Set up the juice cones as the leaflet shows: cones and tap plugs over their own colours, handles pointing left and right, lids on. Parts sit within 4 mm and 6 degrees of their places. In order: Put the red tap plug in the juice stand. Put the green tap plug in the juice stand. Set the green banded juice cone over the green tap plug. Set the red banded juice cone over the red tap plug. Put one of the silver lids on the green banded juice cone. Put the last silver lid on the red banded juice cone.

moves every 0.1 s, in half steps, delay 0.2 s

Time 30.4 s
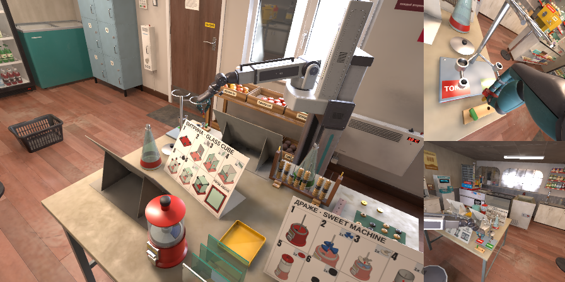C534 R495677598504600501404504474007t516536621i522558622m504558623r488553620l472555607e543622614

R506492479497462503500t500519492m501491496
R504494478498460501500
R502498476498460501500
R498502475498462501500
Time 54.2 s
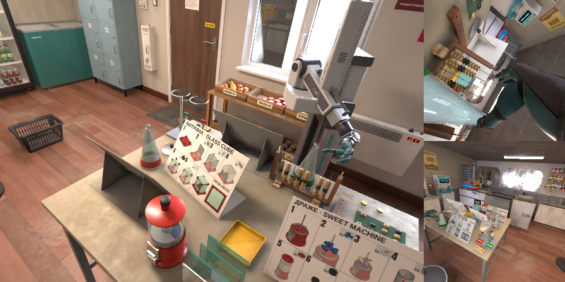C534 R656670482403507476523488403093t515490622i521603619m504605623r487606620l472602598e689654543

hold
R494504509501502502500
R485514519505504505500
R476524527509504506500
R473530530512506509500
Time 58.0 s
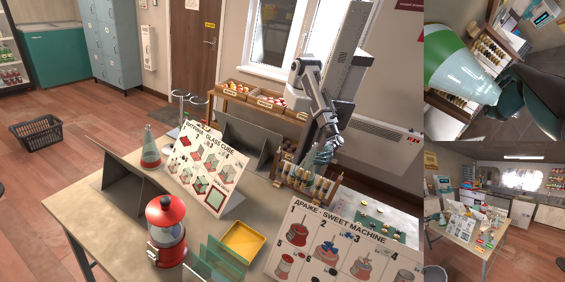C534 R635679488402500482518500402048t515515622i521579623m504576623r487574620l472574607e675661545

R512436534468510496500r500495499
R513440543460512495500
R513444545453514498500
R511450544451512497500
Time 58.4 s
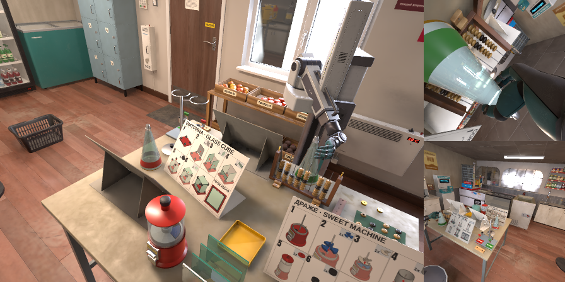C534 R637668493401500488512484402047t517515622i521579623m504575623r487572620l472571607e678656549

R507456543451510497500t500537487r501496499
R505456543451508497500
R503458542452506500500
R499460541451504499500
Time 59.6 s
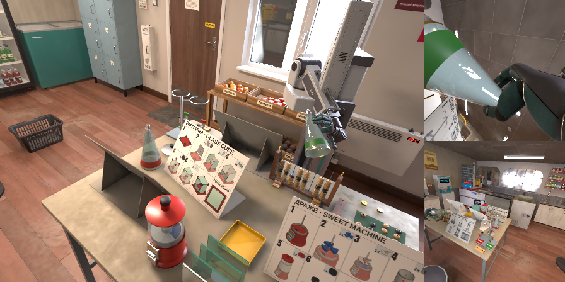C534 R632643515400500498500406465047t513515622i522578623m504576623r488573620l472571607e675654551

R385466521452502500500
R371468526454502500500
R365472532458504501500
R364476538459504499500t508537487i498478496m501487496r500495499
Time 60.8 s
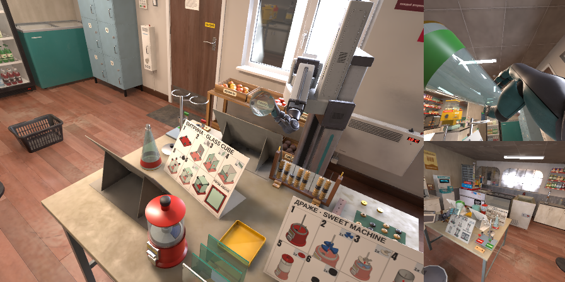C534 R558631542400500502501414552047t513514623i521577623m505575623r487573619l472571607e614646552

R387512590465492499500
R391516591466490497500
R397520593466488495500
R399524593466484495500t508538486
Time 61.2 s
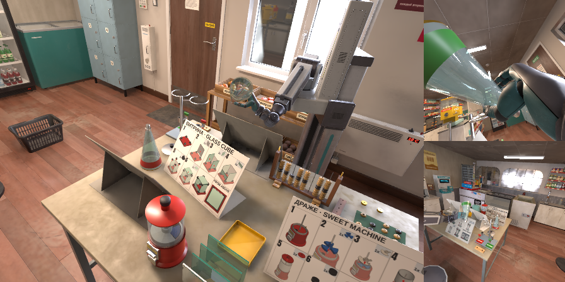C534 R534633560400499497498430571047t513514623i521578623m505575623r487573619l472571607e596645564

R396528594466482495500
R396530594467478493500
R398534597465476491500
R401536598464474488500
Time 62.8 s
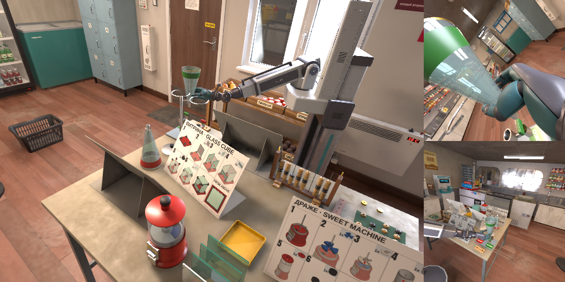C534 R473653611414500449449500586047t516515622i521579623m504575623r487572620l472571607e553647616

hold
hold
hold
hold
hold
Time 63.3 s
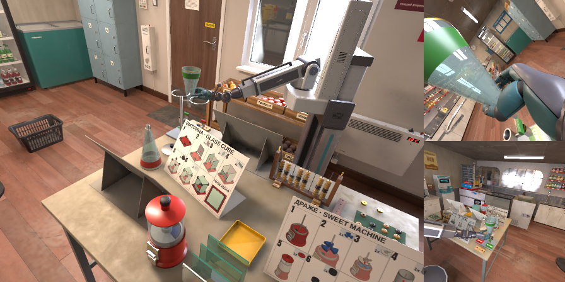C534 R473653610414500449449500586047t516515622i521579623m504575623r488572619l472571607e553647616

R501500502
Rt502536487
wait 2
R485498486503500497500
R471496469506498493500
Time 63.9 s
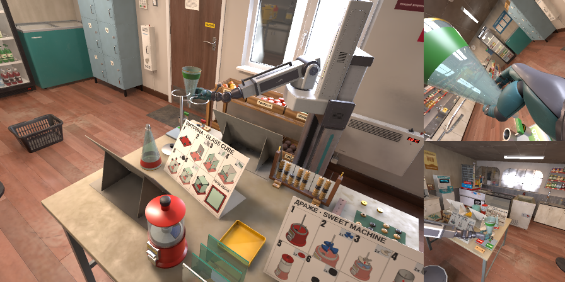C534 R474654610414500449449500586047t515515622i521579623m504576623r488572619l472571607e553647616

R463496459505498495500
R468498458505500497500
R468498456502500499500
R468498458
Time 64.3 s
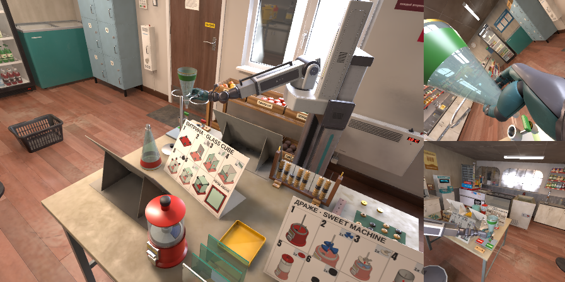C534 R467654602415505448448498585047t514515622i521579623m504576623r488572619l472571607e547646610

R471506461
R475514469
R482526481
R491536494
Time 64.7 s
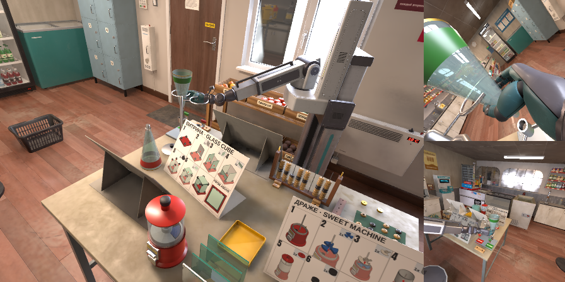C534 R461655594415506448448498585047t514515622i521579623m504576623r488572619l472571607e541648603

R498538499
R500532500
R499518502
R499506502
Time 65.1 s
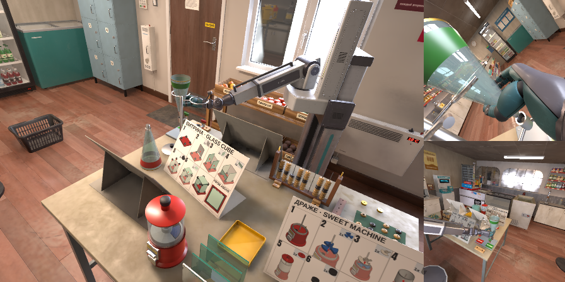C534 R460663592415505448448498585047t514515622i521579623m504576623r488572619l472571607e539655601

hold
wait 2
R501502502
R503508503
R503510503m500486496r500497500
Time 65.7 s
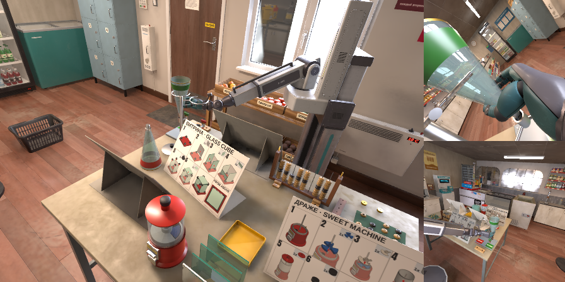C534 R460664592415506448448498585047t514515622i521579623m504576623r488572619l472571607e539656601

R501510502
R501510502
R501510502r500495499
R499510502
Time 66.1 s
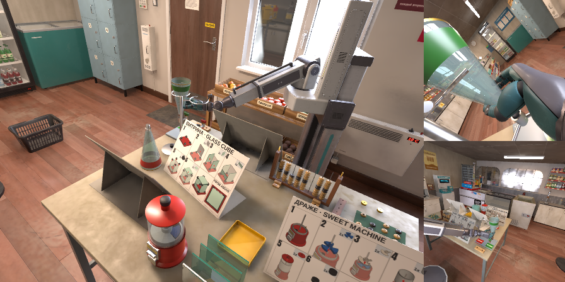C534 R461666593415506448448498585047t514516622i521579623m504576623r487573620l472571607e540658601

R499510502
R499510502
R501510502
R501510502
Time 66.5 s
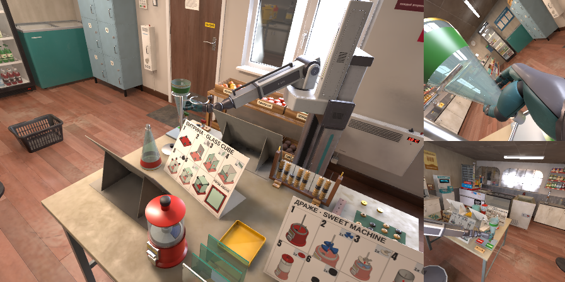C534 R460669593415505448448498585047t514516622i521579623m504576623r487572620l472571607e540660601

hold
R499498502
hold
hold
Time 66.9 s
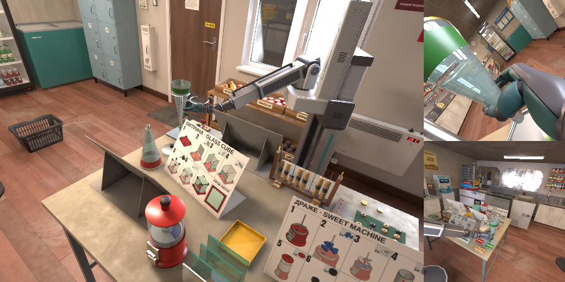C534 R460670593415505448448498585047t516516622i521579623m504576623r487572619l472571607e539661601

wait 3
R501500502i500477496m500487496r500497499
Rt501518496i500489499m500494498r500498500
R503502503t500499500i499500500m501500500r501500500
Ri500501500m500501500r500501500l500501500
R503500503
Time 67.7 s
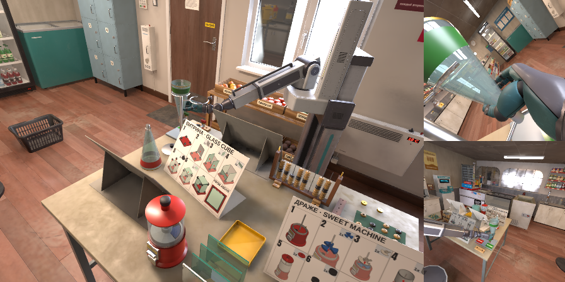C534 R461670593415505448448498585049t516515622i521580623m504577623r487573620l472571607e540661602

R503500503t500499500m499500500r500501500l500502500
R503500503i500501500m500501500r500502500l500503500
R503500505t500495499i500504500m500505499r500506500l501505500
R505498505t500494499i500508499m500508499r500511500l501509499
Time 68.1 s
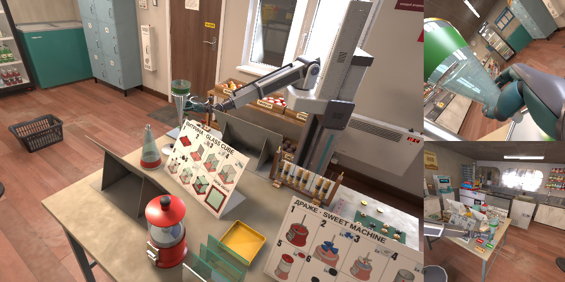C534 R461670593415505448448498585052t515513622i521582623m504578623r487574620l472573607e540661602

R521494516t500493500i500510499m500510500r500513500l500512497
R540492527t500493500i500510498m500510500r500513500l500513497
R557486544t500492500i500510498m500510500r500511500l499513496
R557482557500504500500t500491500i500509498m500510500r500509500l499512496
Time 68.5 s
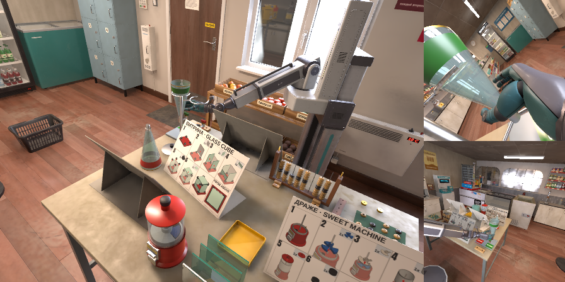C534 R466669596415506448448498585070t515505622i521592622m504589623r487588620l473586605e545660604

R534486575500510500500t500490500i500508498m500511500r501510500l499509496
R502496592498514499500t500490500m500510500r501510500l500508496
R483504601498516499500i500503499r500506500
R478508604500516500500r500502500l500503498
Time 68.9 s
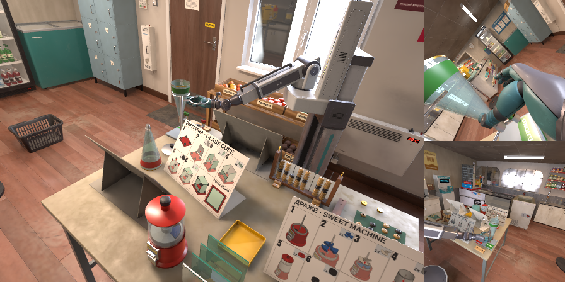C534 R473666611412506453453498588093t515494622i521602619m504602623r488601620l472598600e552657614

R479508596500516500500r500502500
R482506584500516500500
R485504562500512500500
R491504541500508500500
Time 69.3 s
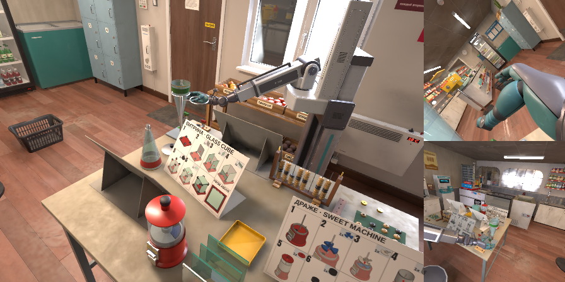C534 R469668631407506463463498593093t515490622i522604619m504605623r488605620l472601598e548658626

R494502521
hold
hold
hold
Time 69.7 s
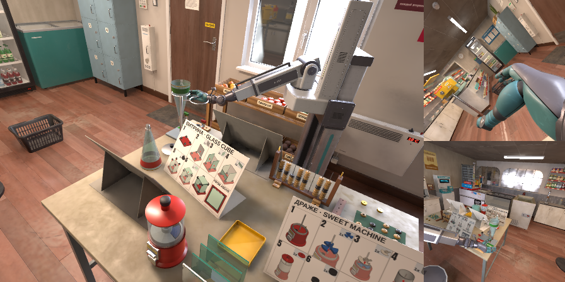C534 R468668636406506466466498594093t515490622i522604619m504605623r488605620l472601598e546659629

hold
B501499500
B503498501
B507496503
B510493505
B514491507
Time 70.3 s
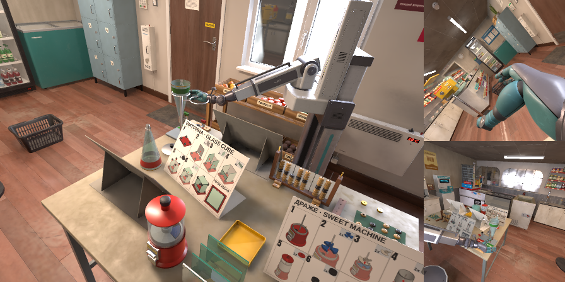C534 R467668636406505466466498594093t515490622i522604619m504605623r488605620l472601598e545659629

B518488509
B521486510
B524484512
B528482514
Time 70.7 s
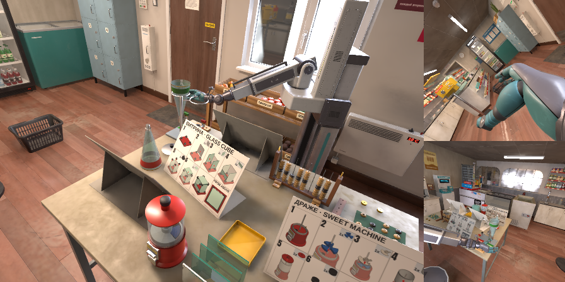C534 R461668637407506464464498593093t515490622i522604619m504605623r488605620l472601598e539659632

B532479515
B535477516
B537475518
B540474520
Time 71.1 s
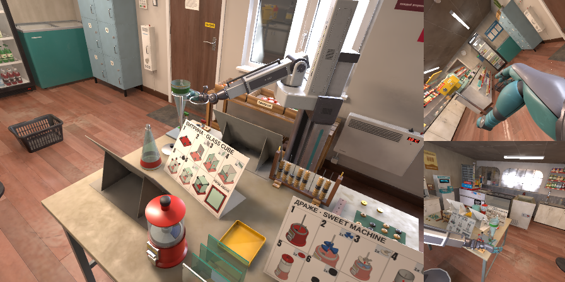C534 R450668638408506460460498592093t515490622i522604619m504605623r488605620l472601598e527659637

B543472521
B547470522
B549468523
B551467524
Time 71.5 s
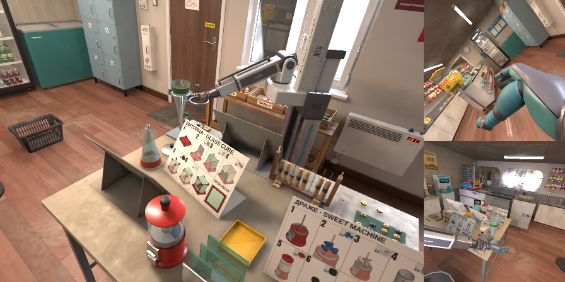C534 R435668639411506455455498589093t515490622i522604619m504605623r488605620l472601598e511659642

B554465525
B556464527
B558463528
B560462529
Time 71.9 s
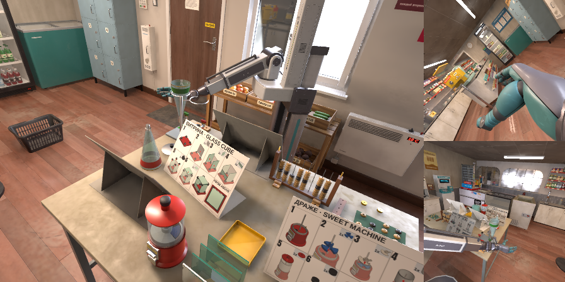C534 R415668639414505448448498586093t515490622i522604619m504605623r488605620l472601598e491659648

B561461529
B563459530
B563460530
B564459531
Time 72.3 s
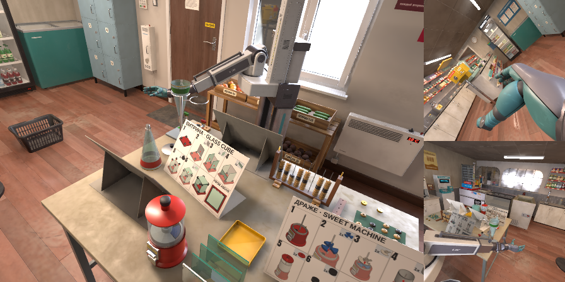C534 R392668637419506441441498581093t515490622i522604619m504605623r488605620l472601598e467659652

B566458531
B566458531
B567458532
B565458531
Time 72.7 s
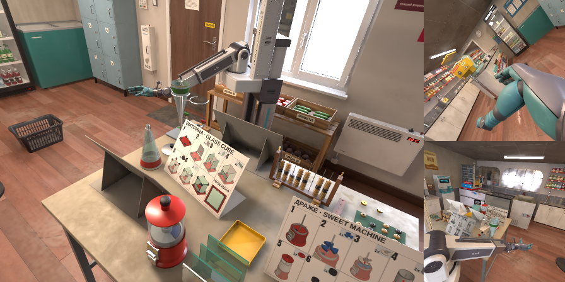C534 R368668633425505434434498575093t515490622i522604619m504605623r488605620l472601598e441659655

B566458531
B566458531
B566458531
B564459531
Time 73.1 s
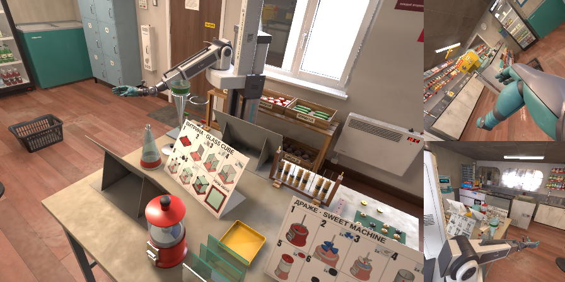C534 R344668627431505428428498569093t515490622i522604619m504605623r488605620l472601598e414659655

B564459531
B562460529
B562461529
B560462528
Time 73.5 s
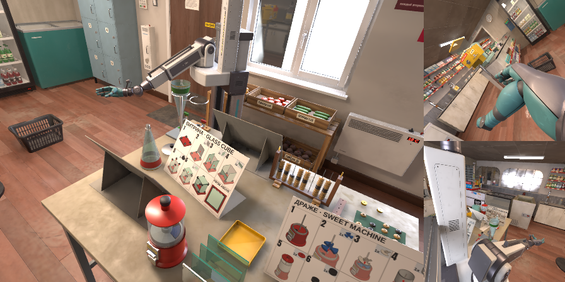C534 R321668619438505422422498562093t515490622i522604619m504605623r488605620l472601598e389659653

B558463528
B556464527
B554465526
B552467524
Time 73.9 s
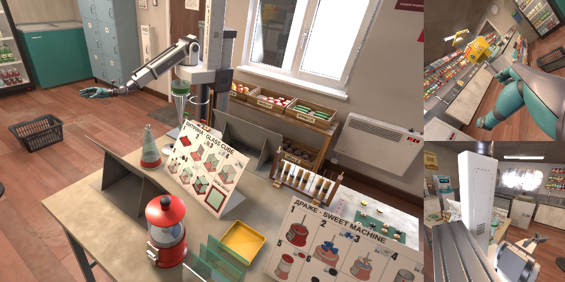C534 R301668609445506417417498555093t515490622i522604619m504605623r488605620l472601598e366659649

B549468523
B547470523
B544471521
B541473519
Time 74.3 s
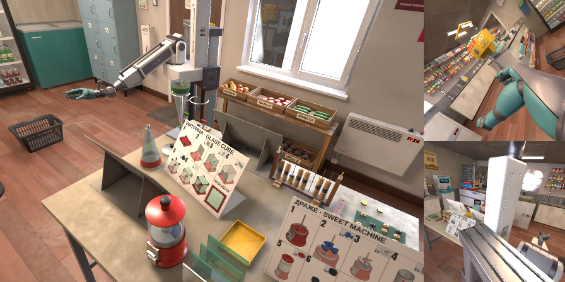C534 R284668600451506413413498549093t515490622i522604619m504605623r488605620l472601598e347659644

B537476518
B535478517
B531479515
B528481513
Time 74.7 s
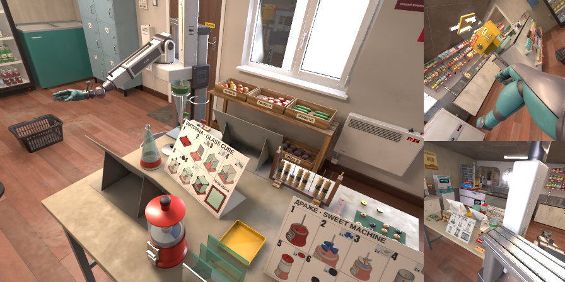C534 R271668591456506411410498544093t515490622i522604619m504605623r488605620l472601598e332659640

B525484512
B521486510
B517488509
B514491507
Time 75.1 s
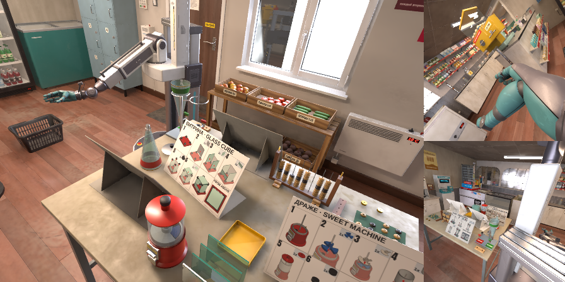C534 R262668585459506409409498541093t515490622i522604619m504605623r488605620l472601598e322659636

B511493505
B507495503
hold
hold
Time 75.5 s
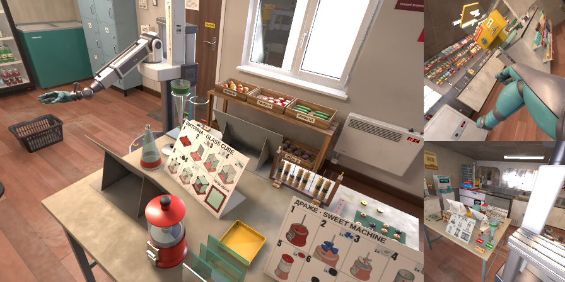C534 R259668582461506408408498539093t515490622i522604619m504605623r488605620l472601598e318659635

hold
hold
hold
R518500494504498509500
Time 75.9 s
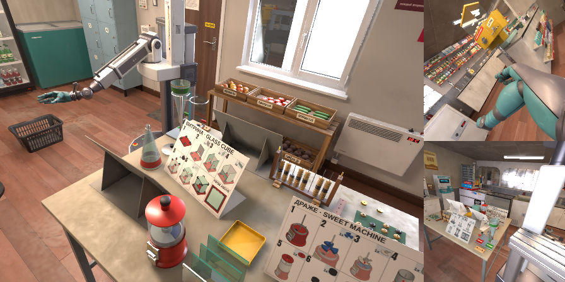C534 R259668582461506408408498539093t515490622i522604619m504605623r488605620l472601598e318659635

R541500486509498519500
R560502479513498528500
R571502473516496533500
R578502473517494538500
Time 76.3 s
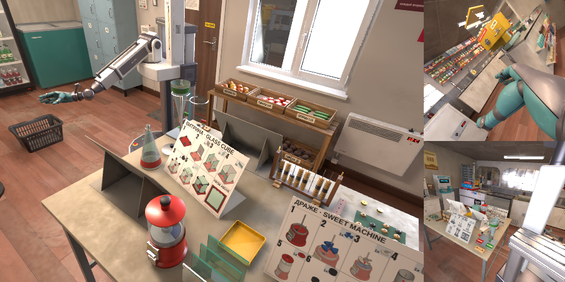C534 R264668580461506408408488538093t515490622i522604619m504605623r488605620l472601598e324661633

R579502474517494538500
R578502473515494537500
R578504471515494537500
R578504471514494539500
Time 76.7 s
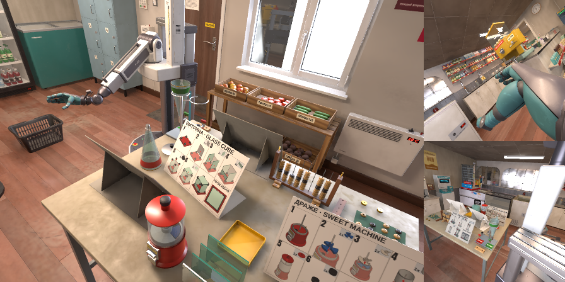C534 R281669575462507408414460532093t515490622i521604619m504605623r488605620l472601598e335667631

R580504472516494540500
R578504471517494538500
R578504473515494537500
R578502473515494537500
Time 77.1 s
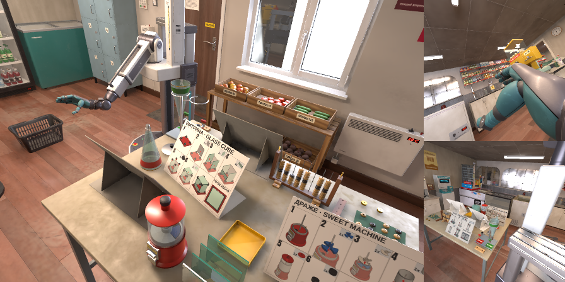C534 R298669569463508408428434523093t515490622i521604619m504605623r488605620l472601598e344673628

R579502474514494539500
R578504473515492537500
R578506473515492537500
R578506473514494539500
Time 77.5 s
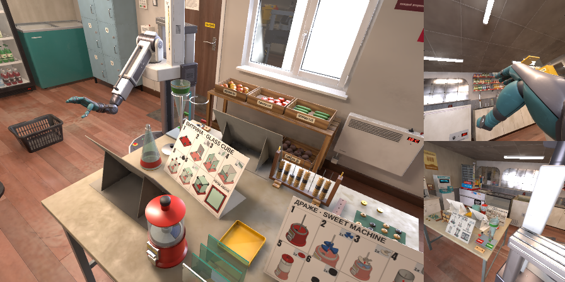C534 R315670564464508407449415513093t515490622i521604619m504605623r488605620l472601598e353677626

R578506473514494539500
R578504473515494537500
R578502473515494537500
R579504474514494539500
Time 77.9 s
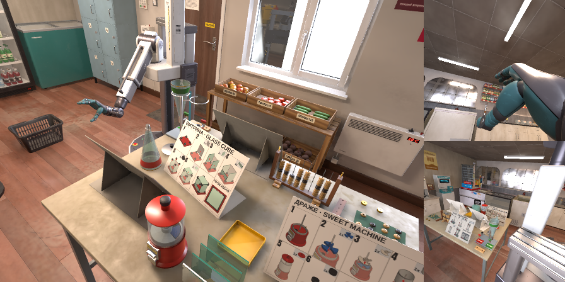C534 R332671558465508407474403501093t515490622i521604619m504605623r488605620l472601598e360680624

R579504474512492539500
R579504474512492539500
R579504476512492539500
R579506474512492540500
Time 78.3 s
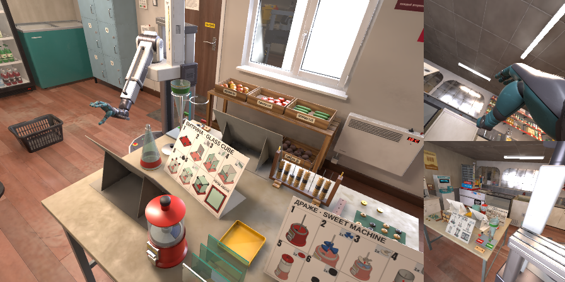C534 R350672552466507406502400491093t515490622i521604619m504605623r488605620l472601598e368680622

R579506474512494540500
R581506474512494539500
R581504476512492539500
R581504476512492540500
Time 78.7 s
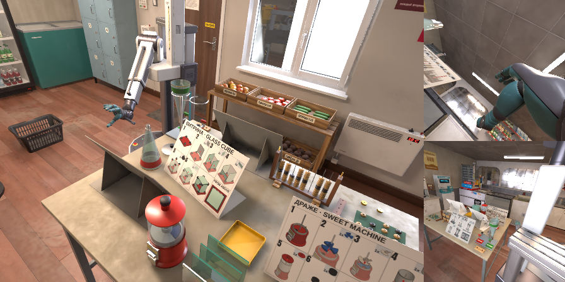C534 R367673547467506406531406484093t515490622i521604619m504605623r488605620l472601598e375679619

R579506476512492540500
R577508475512494539500
R575508474511494538500
R575508474510494540500
